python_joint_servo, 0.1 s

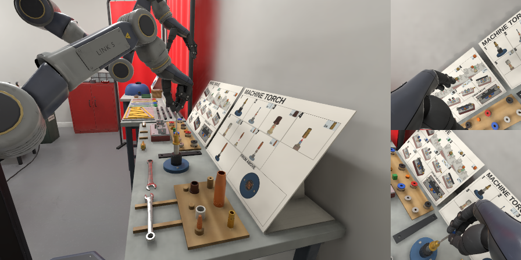R joints 28 38 -57 102 30 -79 14, 507 -39 212, 2 10 -100, 88 48 7, 0, tips 15 42 123, 24 53 125, 6 48 124, -10 43 56, -22 42 51. L joints 4 57 -3 95 4 -115 1, 559 206 381, 0 0 -100, -100 0 0, 96, tips 15 12 123, 21 -106 124, 4 -106 125, -13 -107 122, -28 -104 102. Torso joints 753. Base. Camera 432 -605 328, 23 92 -32, 97 -23 4
right.servo_j([0.483, 0.658, -0.994, 1.778, 0.524, -1.370, 0.247])
right.gripper.move(0.000)
right.move_thumb(0.015, 0.042, 0.123)
right.move_index(0.024, 0.053, 0.125)
right.move_middle(0.006, 0.048, 0.124)
right.move_ring(-0.010, 0.043, 0.056)
right.move_little(-0.022, 0.042, 0.051)
left.servo_j([0.068, 1.001, -0.050, 1.662, 0.064, -2.014, 0.020])
left.gripper.move(0.096)
left.move_thumb(0.015, 0.012, 0.123)
left.move_index(0.021, -0.106, 0.124)
left.move_middle(0.004, -0.106, 0.125)
left.move_ring(-0.013, -0.107, 0.122)
left.move_little(-0.028, -0.104, 0.102)
torso.move(0.753)
base.move(0.000, 0.000, 0.000)

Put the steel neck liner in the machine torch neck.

right.servo_j([0.489, 0.643, -1.000, 1.773, 0.515, -1.357, 0.239])
right.move_thumb(0.016, 0.048, 0.121)
right.move_index(0.023, 0.048, 0.124)
right.move_middle(0.006, 0.047, 0.124)
